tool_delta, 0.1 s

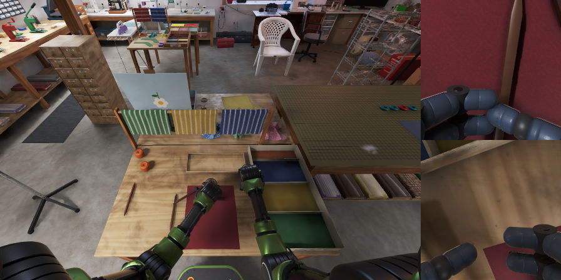R 188 865 444, -1 100 0, -23 0 -97, 22, tips 0 -20 130, 12 19 131, -12 19 131. L 3 908 384, 0 100 0, 0 0 100, 0, tips 0 6 128, 12 -4 130, -12 -3 130. Base. Head 0 48. Camera 941, 0 74 67, 100 0 0

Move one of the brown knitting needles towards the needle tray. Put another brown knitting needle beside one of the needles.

R500500500500500500501t500500500i500499500m500500500 L507502494499500498501t500499499i500501500m500501500 B500500500 E499500
